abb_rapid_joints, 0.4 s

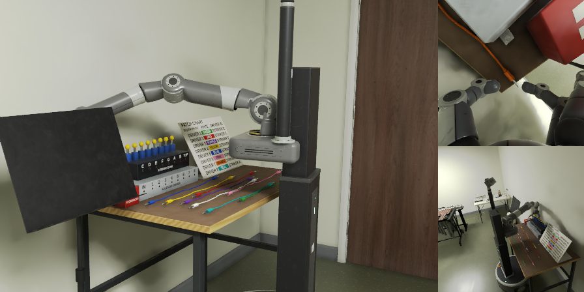R joints -10 74 38 49 -58 79 -113, 720 327 49, -4 6 -100, -63 77 7, 41, tips 0 -33 158, 30 125 156, 0 31 160, -30 125 157. Torso joints 786. Base. Camera -516 1986 545, 36 -92 -16, -93 -37 1
MoveAbsJ [-10.0,73.9,37.9,48.9,-57.9,79.3,-113.3], vmax, fine, tool0;
g_MoveTo 40.5;
Set_thumb [0.0,-32.9,158.1];
Set_index [30.3,125.1,156.4];
Set_middle [0.0,30.9,159.9];
Set_ring [-30.3,124.9,156.8];
Set_torso [786.2];
Set_base [0.0,0.0,0.0];

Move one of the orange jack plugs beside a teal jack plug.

MoveAbsJ [-10.5,77.1,37.3,47.8,-57.7,76.4,-112.4], vmax, fine, tool0;
g_MoveTo 41.8;
Set_thumb [0.0,-33.7,158.1];
Set_middle [0.0,30.9,160.1];
Set_ring [-30.3,124.2,156.5];
